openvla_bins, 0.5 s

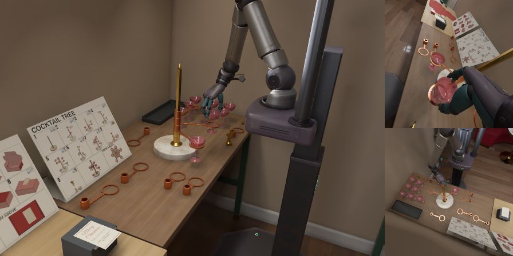R 101 -73 1593, -2 93 38, -77 22 -59, 69, tips 15 9 125, 24 96 127, 6 89 125, -10 42 56, -22 42 51. Base. Camera 775, 6 -91 -41

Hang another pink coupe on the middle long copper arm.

127 149 138 128 128 128 144 128 128 128 128 128 128 128 128 128 128 128 128 128 128 128 128 128 128
